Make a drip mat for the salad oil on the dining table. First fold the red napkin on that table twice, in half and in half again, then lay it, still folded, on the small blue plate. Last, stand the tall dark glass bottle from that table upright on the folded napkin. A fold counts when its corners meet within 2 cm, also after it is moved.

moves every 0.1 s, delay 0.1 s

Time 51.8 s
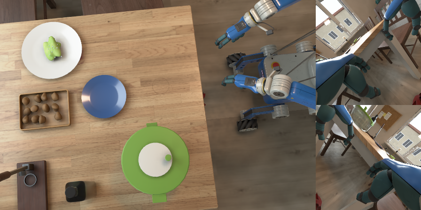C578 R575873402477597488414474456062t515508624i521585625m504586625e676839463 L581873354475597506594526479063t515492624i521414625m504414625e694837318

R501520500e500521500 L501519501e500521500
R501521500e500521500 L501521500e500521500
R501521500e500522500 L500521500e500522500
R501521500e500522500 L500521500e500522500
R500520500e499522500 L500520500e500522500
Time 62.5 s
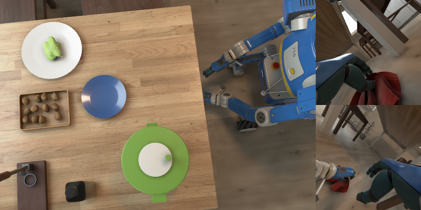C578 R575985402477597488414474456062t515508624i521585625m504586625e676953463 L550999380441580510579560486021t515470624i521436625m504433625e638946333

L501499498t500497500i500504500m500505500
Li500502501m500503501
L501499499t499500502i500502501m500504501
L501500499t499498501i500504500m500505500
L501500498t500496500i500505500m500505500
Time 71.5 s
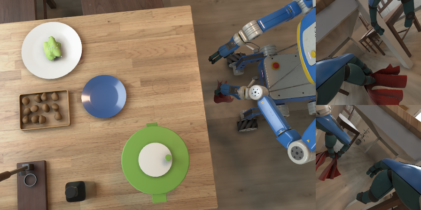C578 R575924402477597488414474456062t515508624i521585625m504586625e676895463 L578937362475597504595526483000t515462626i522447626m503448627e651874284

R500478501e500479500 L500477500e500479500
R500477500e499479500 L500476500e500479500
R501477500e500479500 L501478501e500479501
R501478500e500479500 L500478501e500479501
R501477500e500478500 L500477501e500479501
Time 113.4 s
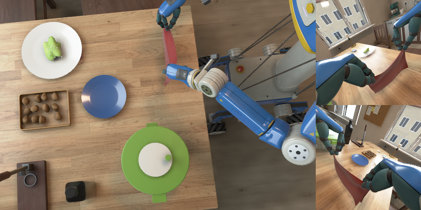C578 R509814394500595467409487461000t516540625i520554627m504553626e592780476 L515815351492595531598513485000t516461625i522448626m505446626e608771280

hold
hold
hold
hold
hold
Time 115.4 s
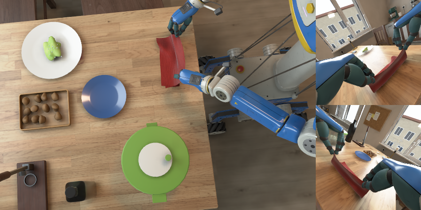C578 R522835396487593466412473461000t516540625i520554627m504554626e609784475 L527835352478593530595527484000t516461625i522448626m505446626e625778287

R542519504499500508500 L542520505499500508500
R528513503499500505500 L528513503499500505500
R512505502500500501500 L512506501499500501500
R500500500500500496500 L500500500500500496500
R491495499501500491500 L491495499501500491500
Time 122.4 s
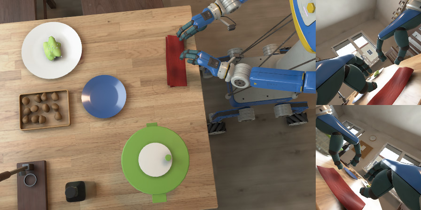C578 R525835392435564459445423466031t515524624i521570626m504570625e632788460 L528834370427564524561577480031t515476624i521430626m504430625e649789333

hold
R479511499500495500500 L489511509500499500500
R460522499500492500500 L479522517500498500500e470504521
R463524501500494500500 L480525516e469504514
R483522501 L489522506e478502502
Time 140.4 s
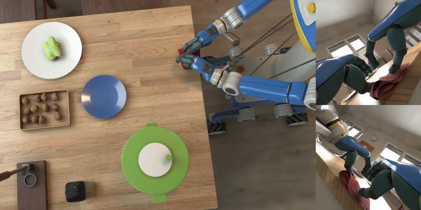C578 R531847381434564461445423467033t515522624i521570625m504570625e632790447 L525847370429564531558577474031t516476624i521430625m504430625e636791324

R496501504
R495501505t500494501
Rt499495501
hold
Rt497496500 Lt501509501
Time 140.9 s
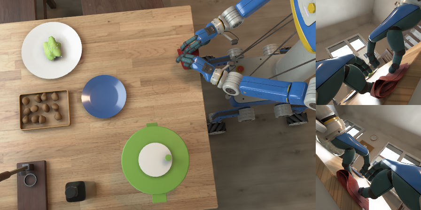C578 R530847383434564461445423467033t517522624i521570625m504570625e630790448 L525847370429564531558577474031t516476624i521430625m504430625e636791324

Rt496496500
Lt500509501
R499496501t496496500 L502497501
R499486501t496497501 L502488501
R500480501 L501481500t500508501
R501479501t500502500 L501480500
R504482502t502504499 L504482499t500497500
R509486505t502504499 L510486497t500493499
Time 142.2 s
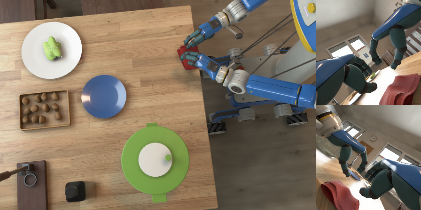C578 R532837385434564461445423467032t515523624i521570625m504570625e637788453 L528837369430564531559577474032t515477624i521430625m504430625e644789320

hold
hold
R491506498500498500500 L504504501500496500500
R481514496500496500500 L506510501500493500500
R479516496500496500500 L506514501500492500500
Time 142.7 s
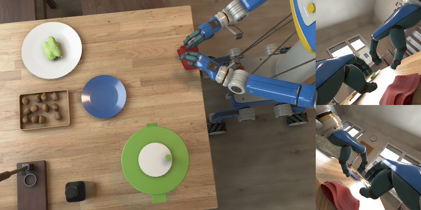C578 R531838384435564460445424466032t515523624i521570625m504570625e636788453 L529838369429564530559577475031t515477624i521430625m504430625e645790322

R486515498500497500500 L503513501500494500500
R494513499 L502513501
R499512499500499500500 L502513500
R501510499 L501511499
R502507499 L501508500
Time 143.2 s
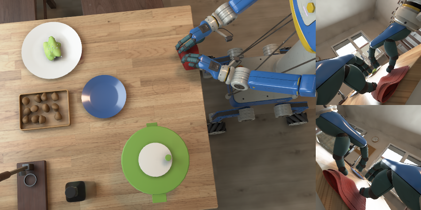C578 R524845383436564457447423464032t515523624i521570625m504570625e624790452 L530845370427564524561577480031t515477624i521430625m504430625e645790331

R507504501 L502504500
R511502503 L503502500
R515501503t501496501 L503501500t500505501
R516500502 L504501501t500506501
R513500501t501494501 Lt500507501
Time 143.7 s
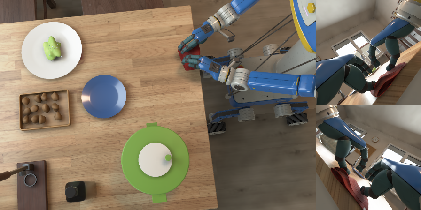C578 R527848384436564457447423464028t515527623i521570625m504570625e626790452 L531847369427564524561577480027t515472624i521430625m504430625e644790331

R509500501 Lt501508501
R504500501t501493501 L502501500t501509501
R500499501t501493501
R497498500t501493502 Lt501509502
R496497500 Lt501509502
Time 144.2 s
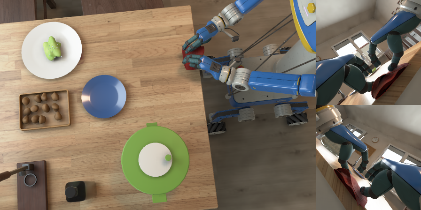C578 R531847384436564457447423464030t515525624i521570625m504570625e629789453 L531847370427564524561577480028t515473624i521430625m504430625e645790331

R496496500t500494501 L501501500t501510502
R495495500t500495501 L501499500
R496490500 L501493500t501510501
R498485501 L502486499t501510501
R501481501t500501499 L502480499t500508500
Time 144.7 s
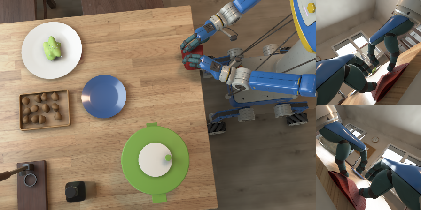C578 R529845384437564457447423464036t516519626i521570625m504570625e628789454 L531846370427564524561577480032t515477625i521430625m504430625e646790331

R505482501t500498499i500506501m500506501 L503477500t500510499i500494500m500494500
R513486503500501500500m500506500 L511482501t499501499i500493500
R524492508t499498499 L522490501t500498499
R540496514500502500500 L540495502t500495500
R549497518499503501500 L550496502
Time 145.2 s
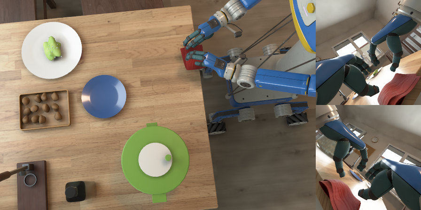C578 R532838385437565458446424464043t515517625i521575626m504575625e636787457 L534838370427564524561577480047t515487625i521425626m504425625e654788330

R536497513 L537498502
R515498505 L515498501
L500499500
hold
hold
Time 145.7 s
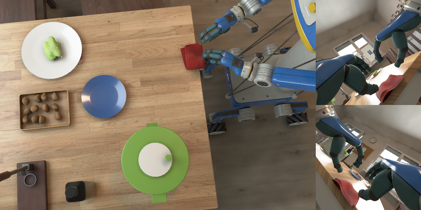C578 R547837391435564459446423466044t515517624i521576626m504576625e648783459 L550837371427564524561577480044t516483625i521424625m504424625e665784330

hold
hold
L501499500
hold
L500500500
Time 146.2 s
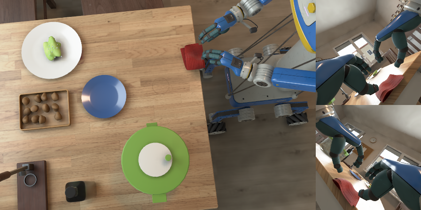C578 R547837391435564459446423466044t515517624i521576626m504576625e648783459 L550837371427564524561577480044t516483625i521424625m504424625e665784330

hold
hold
hold
R501508498 L474500497
R500517496 L450500495
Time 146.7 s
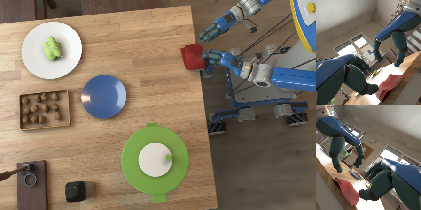C578 R547837391435564459446423466044t515517624i521576626m504576625e648783459 L550837371427564524561577480044t516483625i521424625m504424625e665784330

R499520495 L447501496
R498517495 L460504496
R499513495 L477510498
R498510495501500500500 L490515499
R497507496 L497518500
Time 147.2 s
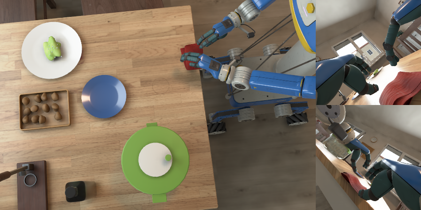C578 R547846389435564459446423466044t515517624i521576626m504576625e644785455 L529840368427564524561577480044t516483625i521424625m504424625e647790329

R495505497 L498517499
R493502498 L499510500
R491500498 L500504500
R490499498 Lt500503500
R489499499 Lt500505500
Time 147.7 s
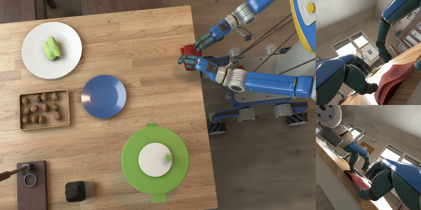C578 R544849387435564459446423466044t515517624i521576626m504576625e640787453 L527846368427564524561577480041t515479624i521424625m504424625e642790330

R489499499
R491499499 Lt500506500
R493499499 L501496501t500507501
R496499500 L501490501
L503481501t500506501
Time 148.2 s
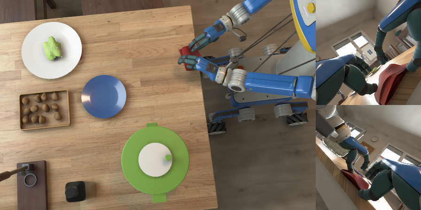C578 R538849386435564459446423466044t515517624i521576626m504576625e636788452 L527846368427564524561577480042t515481624i521424625m504424625e643790330

R501499500 L508475500t500504500
R505499501 L523481501t500499500
R511499503 L538492502t500497500
R517498505 L547498503
R519497506 L546501502
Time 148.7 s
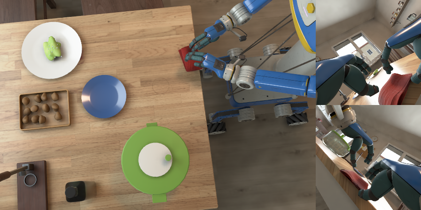C578 R540849387435564459446423466044t515517624i521576626m504576625e637788453 L536838369427564524561576480046t515485625i521424625m504424625e654788329

R516496506 L534511501
R512496506 L518518500
R506497504 L506515500
hold
hold
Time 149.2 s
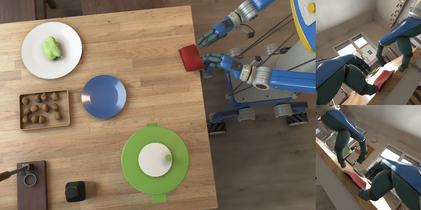C578 R547847390435564459446423465044t515517624i521576626m504576625e643785456 L550843370427564524561577480045t515483625i521424625m504424625e663785330

hold
hold
hold
hold
L499500499
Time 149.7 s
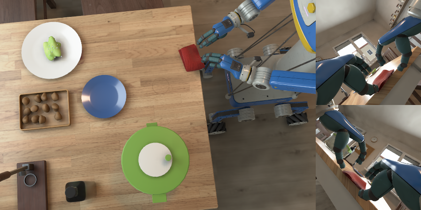C578 R547847390435564459446423466044t515517624i521576626m504576625e643785456 L550844370427564524561577480045t515483625i521424625m504424625e663785330

hold
R500499500
L500499500
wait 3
Le497501490
Le494501481
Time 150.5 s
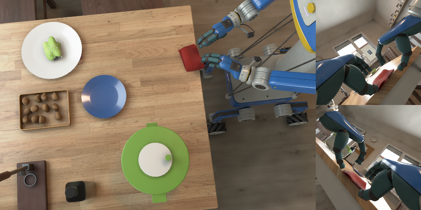C578 R547847390435564459446423466044t515517624i521576626m504576625e643785456 L550844370427564524561577480045t515483625i521424625m504424625e662785330

L500499500e492502477
Le491501478
Le490501478
Le488500478
R500500500 Le487500477
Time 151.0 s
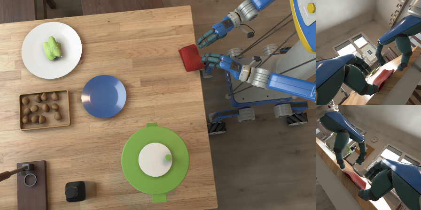C578 R547847390435564459446423466044t515517624i521576626m504576625e643785456 L550844370427564524561577480045t515483625i521424625m504424625e658786320

Le485500477
Le483500477
Le481499477
Le478498477
R501499501 L500500501500498500500e479499483
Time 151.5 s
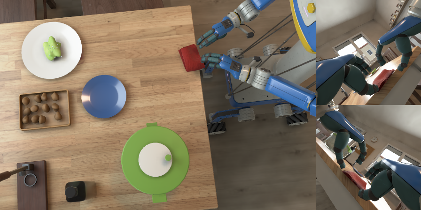C578 R547848390435564459446423466044t515517624i521576626m504576625e643786455 L550844370427564524561577480045t515483625i521424625m504424625e650786308

R502501503 L500506503500491500500e492504508
R504502506 L500512506500486500500
R504502506 L500513507500487500500
R503502505 L498513505500490500500
L493513502
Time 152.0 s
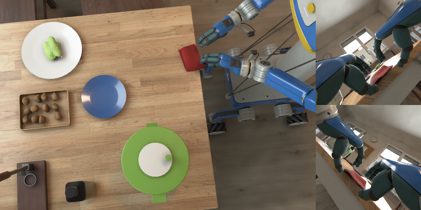C578 R548849391435564459446423466044t515517624i521576626m504576625e643785456 L549848371424564513563577490045t515483625i521424625m504424625e646788313

L489514499
L491514498
L495512499t500499500i500501500
L498508501t500494499i500504499m500501500
L499504501t500494500i500505500m500504501
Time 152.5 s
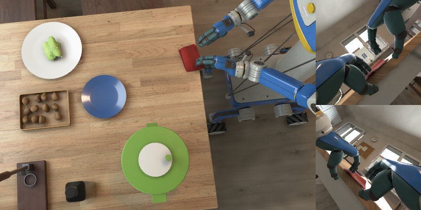C578 R548849392435564459446423466044t515517624i521576626m504576625e643785456 L545856371424564509563577493044t515483625i521424625m504424625e640790318

L499501500t500493499m500502500
Lt501487498i499509499m501505499
R500499500 L498499499t500498500i500505500m500506500
L498498500t500499501i500505500m500505500
L499499500i500499500m500504500
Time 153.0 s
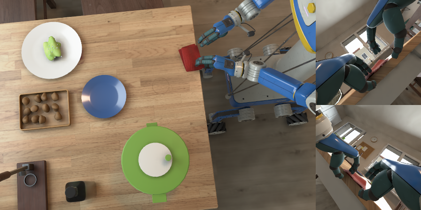C578 R548849392435564459446423466044t515517624i521576626m504576625e643785456 L545856371423563509563577493029t516472624i521429625m504428625e639790319

L499499500t500497500m500505500
L499499500t500497500m500505500
L499498499t500495500m500505500
L500498500m500506500
L500498500t500496500m500506500
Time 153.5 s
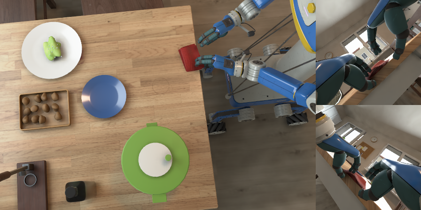C578 R548849392435564459446423466044t515517624i521576626m504576625e643785457 L544855371423564509563577493025t515470624i521428625m504432626e639790319

L500498500t500497500m500506499
L500498500t500496500m500507499
L500498500m500507499
L500497500t500495500
L500497500t499495500m501501499
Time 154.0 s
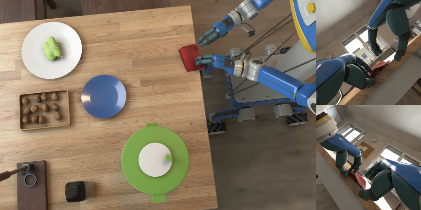C578 R548849392435564459446423466044t515517624i521576626m504576625e643785457 L544854371424564509563577492018t516465625i521428625m503438626e640790318

Lt499494499
L501497500t500493499
Lt500494499
R500500500 L502498500500501500500t500494499
R500501499 L502498500500503500500t500494499
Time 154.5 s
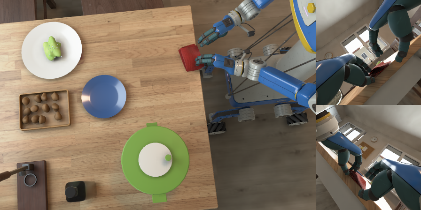C578 R548849392435564459446423466044t515517624i521576626m504576625e643785457 L544853371424564509564577492013t516460625i521428625m504437626e641790318

R499502498 L501498500500506500500
R498502498 L501499499500509500500t499495500m500502499
R497504498 L502500498500511500500
R497504497 L502500498500512499500t499495499
R498502498 L500499499500508500500t501486495i500510499m500508498
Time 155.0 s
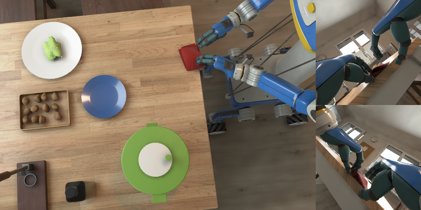C578 R547851391435564459446423466044t515517624i521576626m504576625e642786456 L545853371426564520562577483010t515457626i521428625m504435626e639789312

Lt502476489i499517496m500512496
Lt503470485i499520494m501515494
Lm501516494
Lt502473487
hold
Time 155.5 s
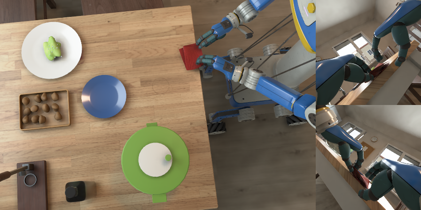C578 R546851391435564459446423466044t515517624i521576626m504576625e641786455 L545852372426564523560577480003t516452624i521433625m504435627e636788308

L501501499
R501499497 L502501497
R503499493 L504501493
R505499490 L506502489
R505499489 L507502488500499499500
R505498488 L507502487
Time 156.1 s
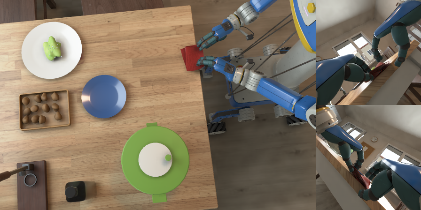C578 R547851389435564459446423466044t515517624i521576626m504576625e641786453 L546852370426564524560577480003t516452624i521433625m504435627e637787306

R504498488 L506502487
R504498488 L506502487499499499500
R504499488 L506502487
R504499490 L505502489500499499500
L503501493
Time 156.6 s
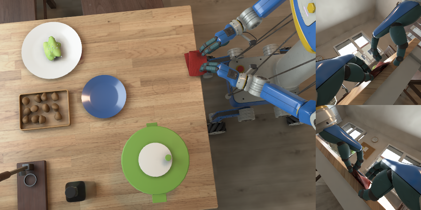C578 R549851383435564459446423466044t515517624i521576626m504576625e643786449 L549853364426564523561577481003t515452624i521433625m504434627e640786303

hold
R500499500
hold
R499498499
R498497496
